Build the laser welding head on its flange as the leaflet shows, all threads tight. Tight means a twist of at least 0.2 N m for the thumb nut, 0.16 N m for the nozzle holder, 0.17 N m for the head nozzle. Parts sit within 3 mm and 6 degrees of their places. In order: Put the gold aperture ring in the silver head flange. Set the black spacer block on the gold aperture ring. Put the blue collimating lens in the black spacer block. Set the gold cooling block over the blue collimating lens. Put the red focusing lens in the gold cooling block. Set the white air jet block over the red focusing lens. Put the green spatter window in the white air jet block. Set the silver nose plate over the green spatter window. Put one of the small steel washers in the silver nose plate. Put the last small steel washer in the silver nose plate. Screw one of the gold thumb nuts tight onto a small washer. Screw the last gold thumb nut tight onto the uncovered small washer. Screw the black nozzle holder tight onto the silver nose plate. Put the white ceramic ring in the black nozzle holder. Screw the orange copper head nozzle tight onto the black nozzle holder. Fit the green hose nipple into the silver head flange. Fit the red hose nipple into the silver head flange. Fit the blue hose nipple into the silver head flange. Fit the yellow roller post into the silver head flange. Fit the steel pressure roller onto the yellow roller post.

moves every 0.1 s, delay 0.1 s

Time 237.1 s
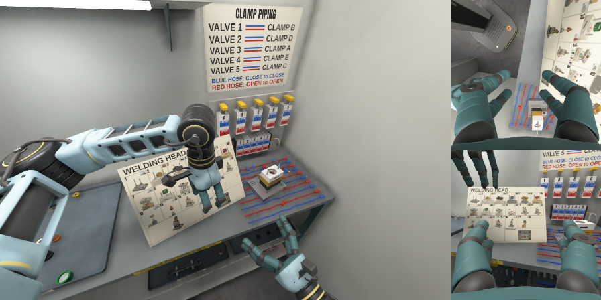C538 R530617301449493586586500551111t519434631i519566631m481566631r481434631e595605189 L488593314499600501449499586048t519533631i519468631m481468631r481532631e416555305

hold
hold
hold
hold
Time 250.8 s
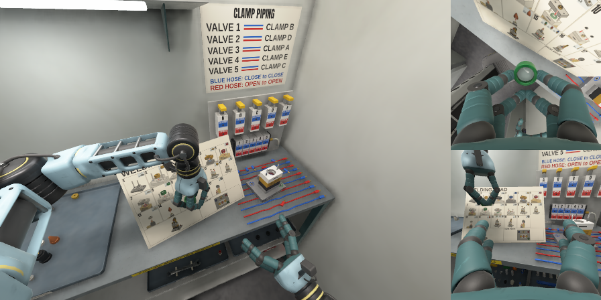C538 R529618301449493586586500551111t519434631i519566631m481566631r481434631e594605188 L482607321499600501550500587029t519522630i519477631m481495630r481505630e411561302

L554499519501495499500
L553499518501495499500
L552500517501495499500
L547501515501495499500
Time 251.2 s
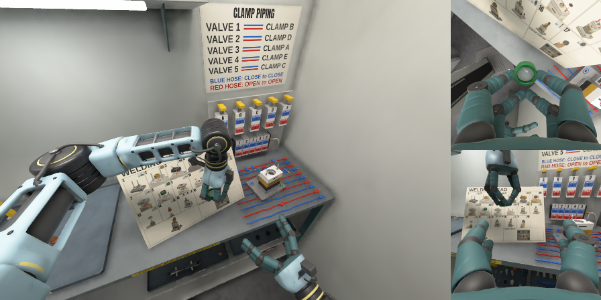C538 R529618301449493586586500551111t519434631i519566631m481566631r481434631e593605188 L501607328499600500544500590029t519522630i519477631m481495630r481505630e428560308

L541501512501496499500
L532500509
L523499507501498500500
hold
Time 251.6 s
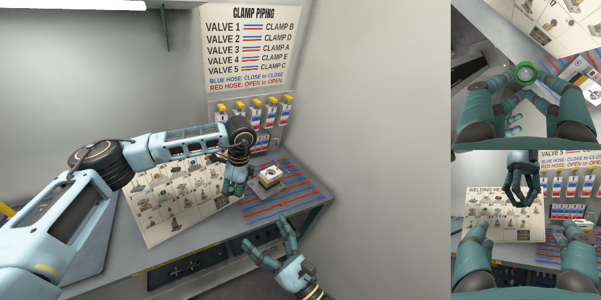C538 R529618301449493586586500551111t519434631i519566631m481566631r481434631e593605188 L513607331499600500541500591029t519522630i519477631m481495630r481505630e439560310

hold
L501499500
L500499499501500499500
hold
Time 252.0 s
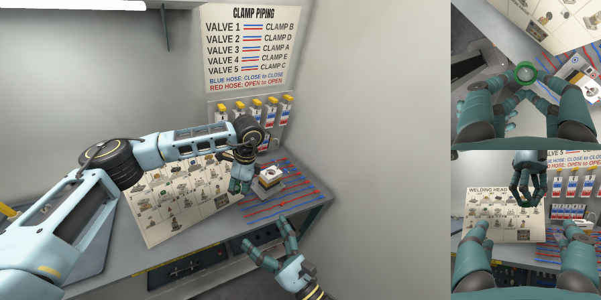C538 R529618301449493586586500551111t519434631i519566631m481566631r481434631e593605188 L514607332499600501540499592029t519522630i519477631m481495630r481505630e441559310

hold
B501499500
B506495500
L499500500 B515487500
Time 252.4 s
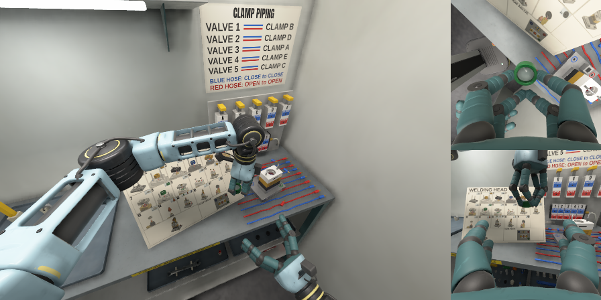C538 R529618301449493586586500551111t519434631i519566631m481566631r481434631e594605188 L515607332500600502540499592029t519522630i519477631m481495630r481505630e442559311

B525478500
B535470501
B542463501
B546459501
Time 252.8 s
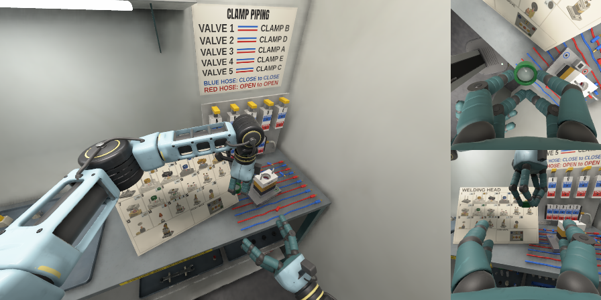C538 R530618301449493586586500551111t519434631i519566631m481566631r481434631e597605191 L515607332500600502540498592029t519522630i519477631m481495630r481505630e445559313

B547459500
B546461500
B541464501
B534470501
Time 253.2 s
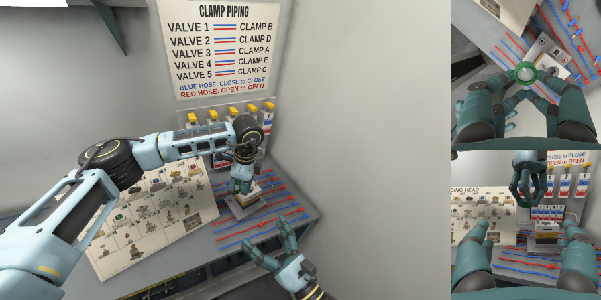C538 R529618301449493586586500551111t519434631i519566631m481566631r481434631e595605189 L514607332500600501540499592029t519522630i519477631m481495630r481505630e442559311

B525478500
B514488500
hold
hold
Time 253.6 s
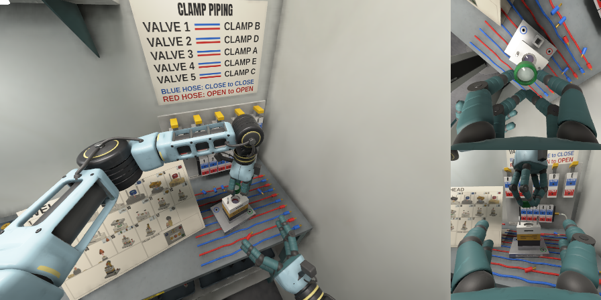C539 R528618300449493586586500551111t519434631i519566631m481566631r481434631e591605186 L513607331499600501540499592029t519522630i519477631m481495630r481505630e439559308

hold
hold
hold
hold
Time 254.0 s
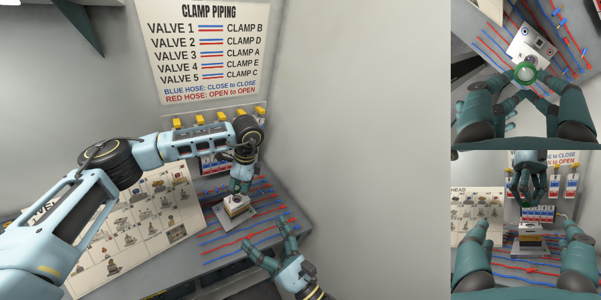C538 R529618301449493586586500551111t519434631i519566631m481566631r481434631e594605188 L514607332500600501540499592029t519522630i519477631m481495630r481505630e441559310

hold
hold
hold
hold
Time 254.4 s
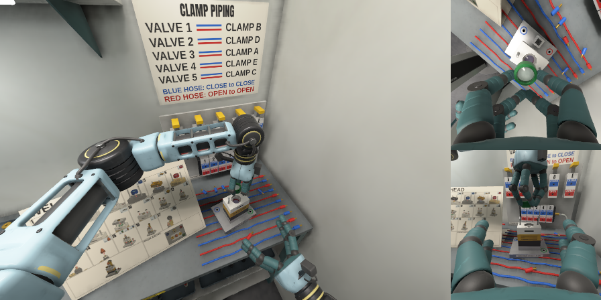C538 R529618301449493586586500551111t519434631i519566631m481566631r481434631e594605188 L514607332500600502540499591029t519522630i519477631m481495630r481505630e441559310

hold
hold
hold
hold
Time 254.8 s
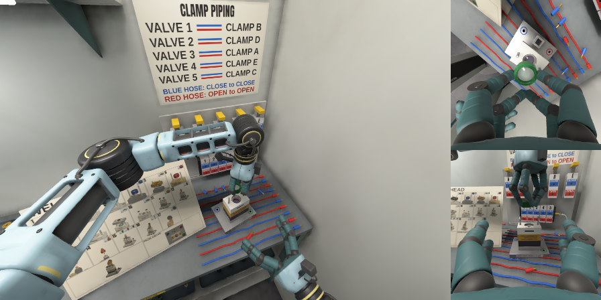C538 R529618301449493586586500551111t519434631i519566631m481566631r481434631e593605188 L514607332500600502540499592029t519522630i519477631m481495630r481505630e441559310

L499501500
L500502501
L500504501
L501505501
L501506501500500501500
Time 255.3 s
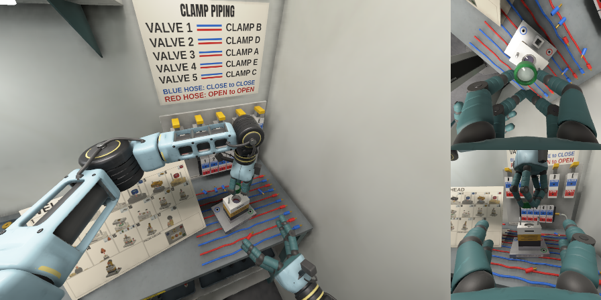C538 R529618301449493586586500551111t519434631i519566631m481566631r481434631e593605188 L515608332500600501540499592029t519522630i519477631m481495630r481505630e441560310

L501506501
L501506502
L501507502
L501507502499500500500
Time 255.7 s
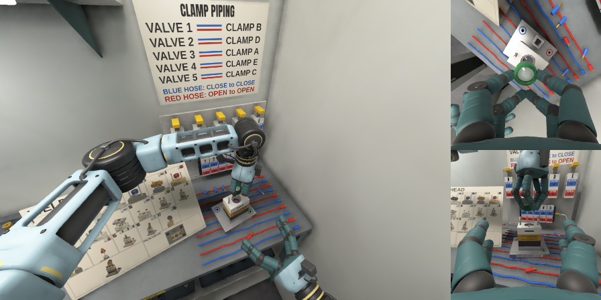C538 R529618301449493586586500551111t519434631i519566631m481566631r481434631e593605188 L515610333499600501540499592029t519522630i519477631m481495630r481505630e443561310

L501507501
L500507501
L500507501
L500507501
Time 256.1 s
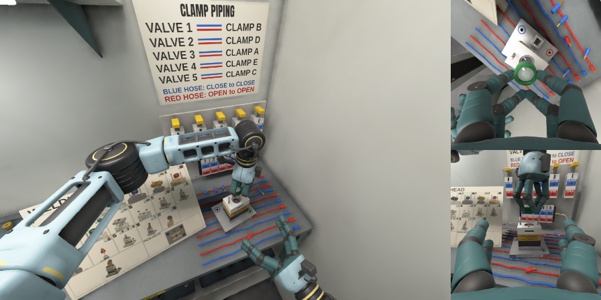C538 R529618301449493586586500551111t519434631i519566631m481566631r481434631e593605188 L516613334499600500540500592029t519522630i519477631m481495630r481505630e443562310

L500507500
L500507499
L499507499
L498507499
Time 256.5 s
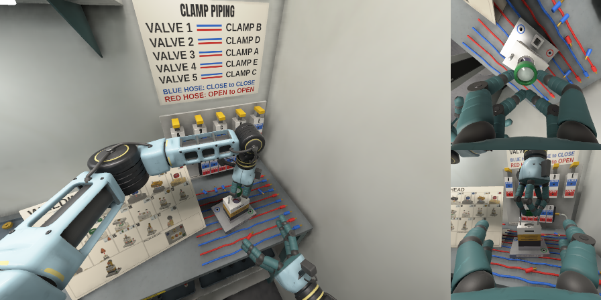C538 R529618301449493586586500551111t519434631i519566631m481566631r481434631e593605188 L516615334499600500540500592029t519522630i519477631m481495630r481505630e444563310

L498507499
L498507499
L499507499
L499507499
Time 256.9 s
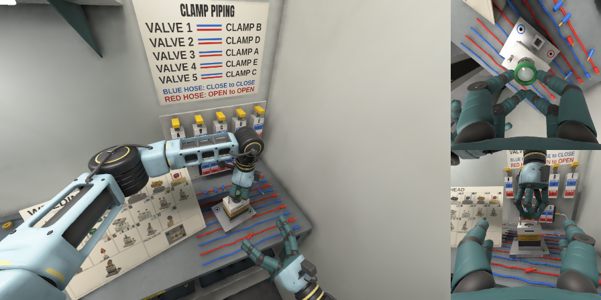C538 R529618301449493586586500551111t519434631i519566631m481566631r481434631e593605188 L516617334499600500540500592029t519522630i519477631m481495630r481505630e443564310

L499508498
L499508498
L499508499
L499507499
